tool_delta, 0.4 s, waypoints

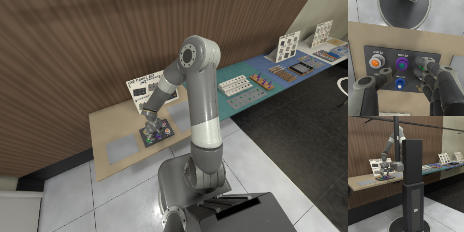R -136 796 400, 0 100 0, -86 0 -52, 42, tips 0 -35 176, 30 30 178, 0 30 178, -30 30 178. Base. Camera 870, 0 82 57, 100 0 0

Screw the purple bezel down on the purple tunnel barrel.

R500489501501500421498t500503500i500501500m500501500r500500500 B500500500
